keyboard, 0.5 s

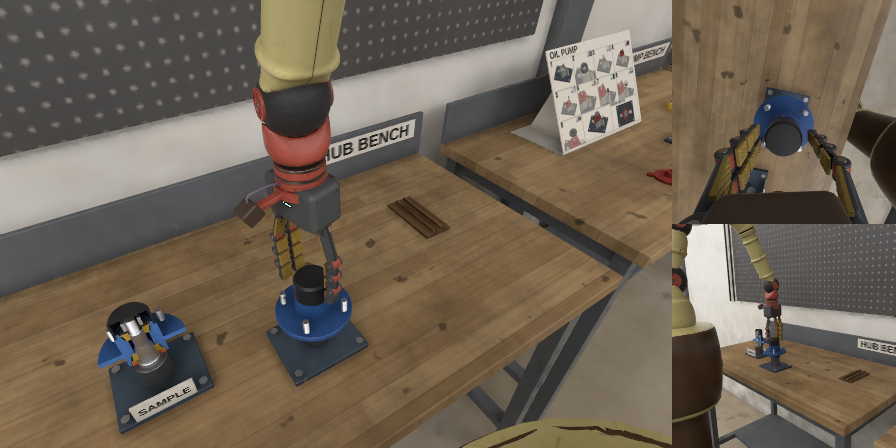R -48 436 424, 0 100 0, 72 0 -70, 75. Base. Camera 595, -1 62 79, 100 2 0

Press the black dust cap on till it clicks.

> d4 r70 s16
